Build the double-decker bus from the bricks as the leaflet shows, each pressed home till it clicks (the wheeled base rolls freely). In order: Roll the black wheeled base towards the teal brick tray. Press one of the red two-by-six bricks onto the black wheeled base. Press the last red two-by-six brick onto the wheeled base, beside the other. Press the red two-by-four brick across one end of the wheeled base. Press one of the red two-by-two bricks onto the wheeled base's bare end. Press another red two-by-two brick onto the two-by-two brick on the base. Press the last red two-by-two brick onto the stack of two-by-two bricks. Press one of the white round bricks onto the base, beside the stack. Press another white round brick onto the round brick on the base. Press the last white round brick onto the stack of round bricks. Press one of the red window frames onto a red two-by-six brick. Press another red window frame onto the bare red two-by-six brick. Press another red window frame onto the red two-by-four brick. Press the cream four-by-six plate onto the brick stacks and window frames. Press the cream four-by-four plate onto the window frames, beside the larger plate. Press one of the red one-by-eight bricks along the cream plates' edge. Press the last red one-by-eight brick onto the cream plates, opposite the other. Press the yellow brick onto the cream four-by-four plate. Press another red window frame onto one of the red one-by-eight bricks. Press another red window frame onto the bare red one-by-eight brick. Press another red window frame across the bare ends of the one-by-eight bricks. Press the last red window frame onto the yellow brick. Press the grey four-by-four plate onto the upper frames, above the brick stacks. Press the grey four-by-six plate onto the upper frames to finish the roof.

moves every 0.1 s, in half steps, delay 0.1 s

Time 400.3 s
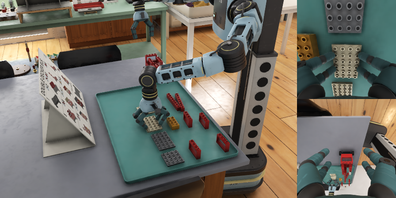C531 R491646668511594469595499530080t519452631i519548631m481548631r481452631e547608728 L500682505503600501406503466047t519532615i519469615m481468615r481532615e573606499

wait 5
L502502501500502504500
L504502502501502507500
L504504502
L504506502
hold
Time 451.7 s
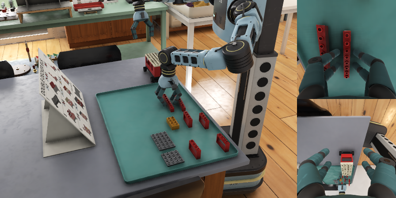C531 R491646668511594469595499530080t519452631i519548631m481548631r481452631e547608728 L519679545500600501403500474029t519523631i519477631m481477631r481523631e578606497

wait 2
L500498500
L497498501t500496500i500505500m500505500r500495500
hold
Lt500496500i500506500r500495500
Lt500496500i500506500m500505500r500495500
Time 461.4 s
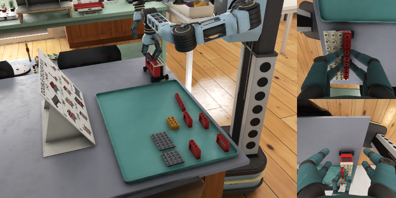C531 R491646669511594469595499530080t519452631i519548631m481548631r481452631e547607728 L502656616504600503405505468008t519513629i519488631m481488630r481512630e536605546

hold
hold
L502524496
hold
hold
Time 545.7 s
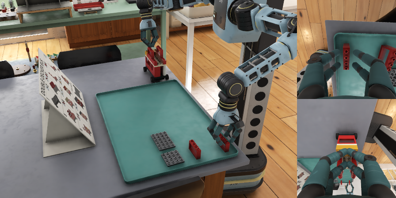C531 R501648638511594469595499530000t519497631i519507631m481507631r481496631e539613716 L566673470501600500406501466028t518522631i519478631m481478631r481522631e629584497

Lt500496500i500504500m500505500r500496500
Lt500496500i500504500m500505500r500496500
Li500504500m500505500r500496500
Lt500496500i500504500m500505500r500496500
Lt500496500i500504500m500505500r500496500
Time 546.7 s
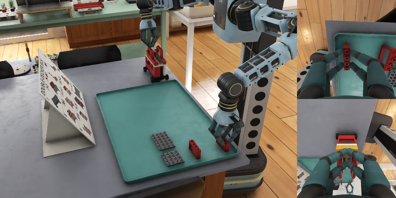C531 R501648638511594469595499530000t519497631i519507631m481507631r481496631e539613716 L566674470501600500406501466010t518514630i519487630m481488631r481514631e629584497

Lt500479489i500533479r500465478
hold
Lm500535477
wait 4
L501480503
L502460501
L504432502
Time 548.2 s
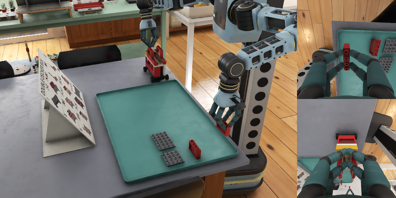C531 R501648638511594469595499530000t519497631i519507631m481507631r481496631e539613716 L564655473500600500406500466009t518512629i519487630m481488631r481513630e634582500

L463466595503534499500
L460478603503542499500e483506490
L459484605502546501500
L459484605502548501500
L459486605502550501500
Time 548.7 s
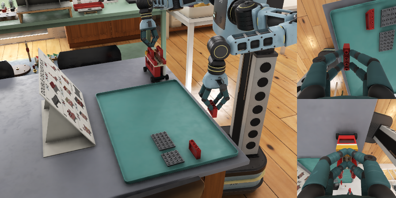C531 R501648638511594469595499530000t519497631i519507631m481507631r481496631e539613716 L557649492501600500400501490009t518512629i519487630m481488631r481513630e633582499

L461486605503550499500
L461484605503548499500
L464484604501548498500
L463482606500548500500
L461482605502548501500
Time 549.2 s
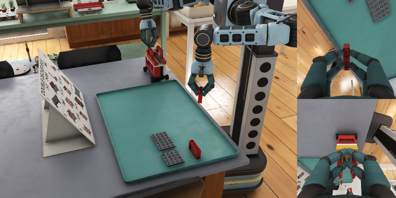C531 R501648638511594469595499530000t519497631i519507631m481507631r481496631e539613716 L549646512502600500403502524009t518512629i519487630m481488631r481513630e624583495

L460480607502548501500
L461480605502548501500
L461478605502548501500
L460478603502548501500
Re502500501 L460480603501548498500e379522505
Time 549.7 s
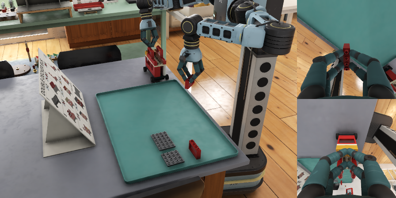C531 R501648638511594469595499530000t519497631i519507631m481507631r481496631e539613716 L541642533502600499416502555009t518512629i519487630m481488631r481513630e606588491

L460482603501548498500
L462484604500548500500
L461484605502548501500
L461484605502548501500
L460484603502548501500
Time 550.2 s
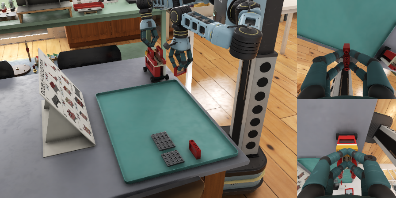C531 R501648638511594469595499530000t519497631i519507631m481507631r481496631e539613716 L533639554502600499439502580009t518512629i519487630m481488631r481513630e581592494

L460488603500548500500
L460492603500546500500e396502565
L461496605502538501500
L460496607502526501500
L462498608
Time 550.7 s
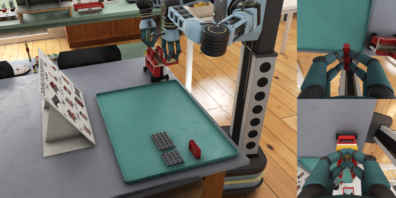C531 R501648638511594469595499530000t519497631i519507631m481507631r481496631e539612716 L524637574503600498467503594009t518512629i519487630m481488631r481513630e558593506

L462498608
L463502606
L462508604
L467518588
L473526569
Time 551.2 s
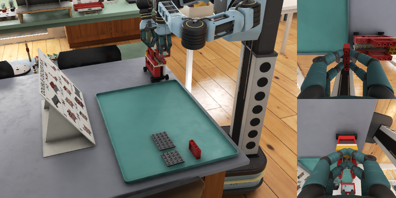C531 R501648638511594469595499530000t519497631i519507631m481507631r481496631e539612716 L516637596503600498471503596009t518512629i519487630m481488631r481513630e543594524

L483532543
L491532520
L498524505
L500514500501500503500
hold
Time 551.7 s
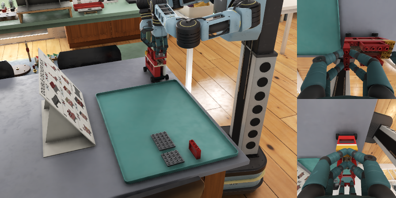C531 R501648638511594469595499530000t519497631i519507631m481507631r481496631e539612716 L513643603502600498470503596009t518512629i519487630m481488631r481513630e538596533

Lt500481491
hold
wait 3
L502500495
hold
hold
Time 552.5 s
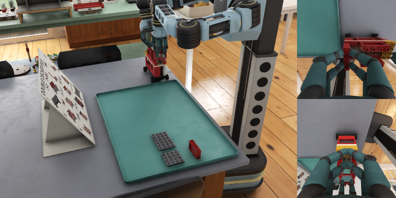C531 R501648638511594469595499530000t519497631i519507631m481507631r481496631e539612716 L513644603502600498471502596009t518512629i519487630m481488631r481513630e539597533

hold
L503498499
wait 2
R503500499
R504504500
R504508500499502502500
R504512502
R502512501
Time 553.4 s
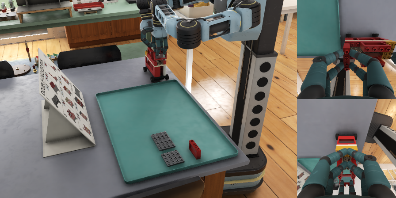C531 R501649638510594469595500530000t519497631i519507631m481507631r481496631e539612717 L513644603502600498471502596009t518512629i519487630m481488631r481513630e539597532

R502510501
R502508501
R503508499
R503506499
R503504499
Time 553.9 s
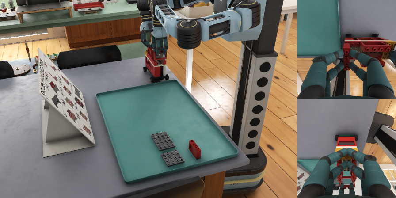C531 R501651639510594468596500530000t519497631i519507631m481507631r481496631e540613717 L513644603502600498471502596009t518512629i519487630m481488631r481513630e539597532

R502502501
R502502501
R502504501
R503504499
R503504499
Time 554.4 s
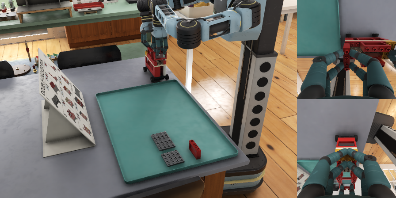C531 R501652639510594468596500529000t519497631i519507631m481507631r481496631e540613717 L513644603502600498471502596009t518512629i519487630m481488631r481513630e539597532

R503504499
hold
R502504501
hold
hold
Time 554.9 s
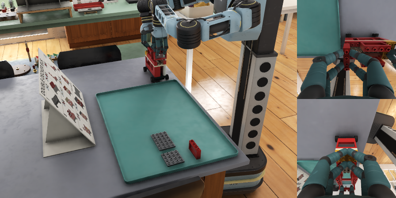C531 R501653639510594468596500530000t519497631i519507631m481507631r481496631e541614717 L513644603502600498471502596009t518512629i519487630m481488631r481513630e539597532

R503500499
hold
hold
hold
hold
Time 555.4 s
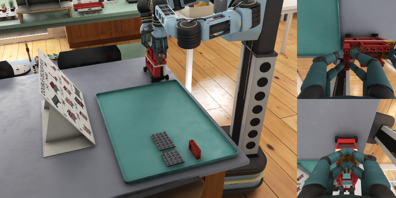C531 R501653639510594468596500529000t519497631i519507631m481507631r481496631e541614717 L513644603502600498471502596009t518512629i519487630m481488631r481513630e539597532

R503500497
hold
hold
hold
hold
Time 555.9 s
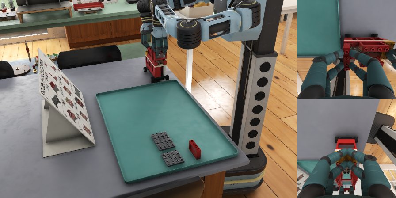C531 R501653639510594468596500529000t519497631i519507631m481507631r481496631e541614717 L513644603502600498471502596009t518512629i519487630m481488631r481513630e539597532

hold
hold
R503502499
Li500533478m500535476r500466477
R503504499
hold
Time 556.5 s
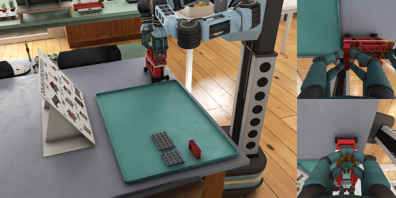C531 R501654639510594468596500530000t519497631i519507631m481507631r481496631e541614717 L513644603502600498471502596009t518512629i519488630m481488631r481513630e539597532

R501504498
hold
hold
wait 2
L501502494
L501504487
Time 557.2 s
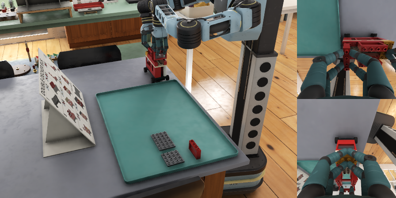C531 R501654638510594468596500530000t519497631i519507631m481507631r481496631e541614717 L513644603502600498471502596009t518513629i519488630m481488631r481513630e539597532

L501506487
hold
L502504496
L501504498
hold
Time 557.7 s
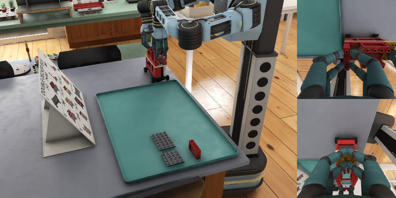C531 R501654638510594468595500530000t519497631i519507631m481507631r481496631e541614717 L513645601502600498471502596009t518513629i519488630m481488631r481513630e539597531

hold
hold
L501500498500498500500
hold
L501502498
L503502499
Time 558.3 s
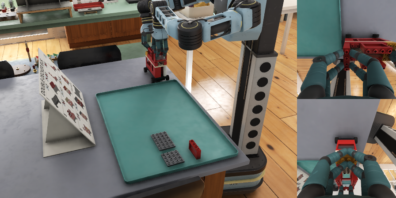C531 R501654638510594468595500530000t519497631i519507631m481507631r481496631e541614717 L513645601502600498470502595009t518513629i519488630m481488631r481513630e540597531

L503502499
L503502499
L503504499
hold
hold
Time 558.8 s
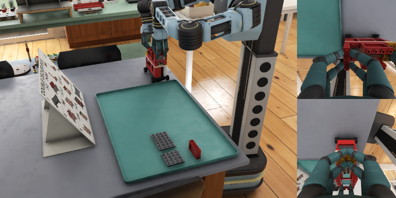C531 R501654638510594468595500530000t519497631i519507631m481507631r481496631e541614717 L513646601502600498470502595009t518513629i519488630m481488631r481513630e540597531

hold
L501504498
L501508498
hold
L500508500
L500508500
hold
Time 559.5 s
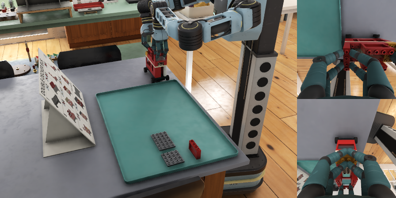C531 R501654638510594468596500530000t519497631i519507631m481507631r481496631e541614717 L513646601502600498470502595009t518513629i519488630m481488631r481513630e540598530

L503508499
L501510498
hold
L501510498
hold
hold
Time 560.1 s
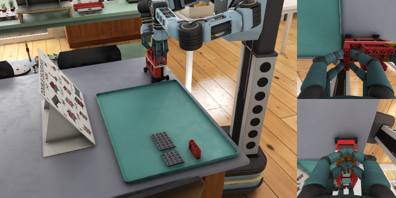C531 R501654638510594468596500530000t519497631i519507631m481507630r481496631e541614717 L513646601502600498470502595008t518513629i519488630m481488630r481513630e540598531

L501500498
L501502498t500486494i500526485m500528484r500473485
Lt500495498i500509496m500510496r500490496
Lt500501500i500499500m500499500r500501500
Lt500503500i500497500m500497500r500503500
Lt500504500i500496500m500496500r500504500
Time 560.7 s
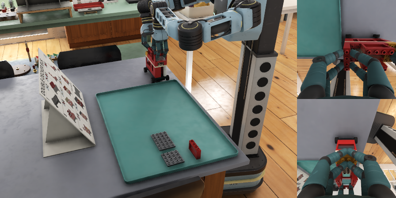C531 R501654638510594468596500530000t519497631i519507631m481507630r481496631e541614717 L513646601502600498470502595011t518514630i519487630m481487631r481514630e540598531

hold
L503500499
Li500498500m500496500r500502500
Lt500501501i500497501
Lt500502501m500497500r500502500
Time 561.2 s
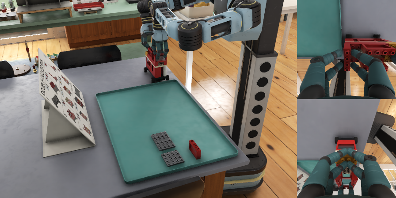C531 R501654638510594468595500530000t519497631i519507631m481507630r481496631e541614717 L513647601502600498470502595019t518518630i519483630m481483631r481518630e540598531

Lm500498500
Li500498500
Lt500501500i500499500
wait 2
L502480501
L502458495
L506442468
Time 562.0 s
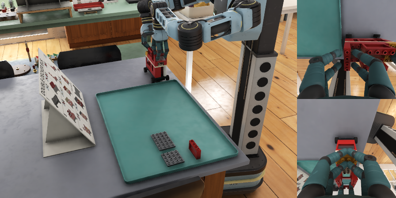C531 R501654638510594468595500530000t519497631i519507631m481507630r481496631e541614717 L513646601502600498470502595024t518520631i519480631m481480631r481520631e540598531

L512444435
L518466403500494500500
L523490381500488500500
L525508371498476499500
L528518366498464499500
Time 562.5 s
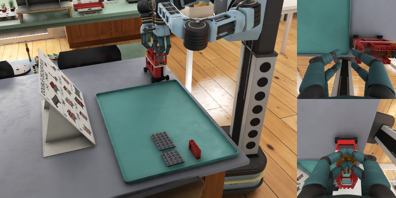C531 R501654638510594468595500530000t519497631i519507631m481507630r481496631e541614717 L515638588501600499467501595024t518520631i519480631m481480631r481520631e546594520

L528522366499456497500
R502502501 L528524366499452497500t500503500i500497500m500497500r500503500
R502496501 L527522367498450499500
R503486499 L526520369498450499500
R503474499502500501500 L528520370498450499500
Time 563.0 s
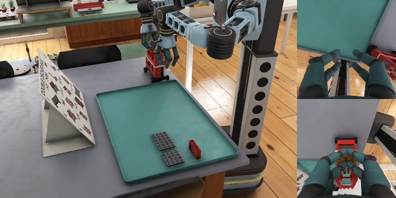C531 R501654638510594468596500530000t519497631i519507631m481507630r481496631e541614717 L520642562502600500442501582028t518522631i519478631m481478631r481522631e565595501

R504460502 L529520373498450499500
R504448502501500503500 L527522372498450499500
R503440499499500506500 L525522371497450501500
R505438494496500514500 L525524371497450501500
R508438488493500521500 L527522372497450501500
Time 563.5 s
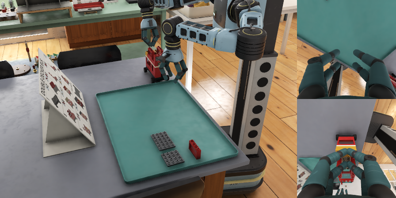C531 R502646638509595469596501529000t519497631i519507631m481507631r481496631e540611717 L525646536502600500418502557030t518523631i519477631m481477631r481523631e587592492

R519446478491500529500 L532522372498450499500
R531456466490500533500 L532518372500450500500
R539470452488500536500 L528518370500450500500
R541480444487500538500 L524518370497450501500
R541488438487498538500 L523520368497452501500
